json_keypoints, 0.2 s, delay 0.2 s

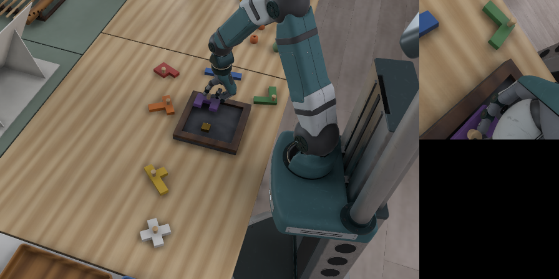R 348 -308 55, 53 4 -85, -85 10 -52, 9, tips 22 16 125, 21 40 114, 5 40 64. Base. Camera 297 764 1151, 3 -63 -78, -99 -10 4
{"arm": {"points": [284.2, -313.4, 156.4, 360.0, -309.5, 62.4, 335.5, -306.5, 47.2], "thumb": [21.8, 16.2, 125.3], "index": [20.5, 40.5, 113.7], "middle": [5.3, 39.9, 64.2]}, "base": [0.0, 0.0, 0.000]}

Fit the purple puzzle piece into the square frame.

{"arm": {"points": [284.6, -313.9, 146.2, 356.9, -309.6, 50.0, 340.0, -307.5, 39.5], "thumb": [22.9, 26.3, 124.2], "index": [18.2, 34.9, 109.5], "middle": [5.3, 39.8, 64.2]}, "base": [0.1, 0.0, 0.000]}
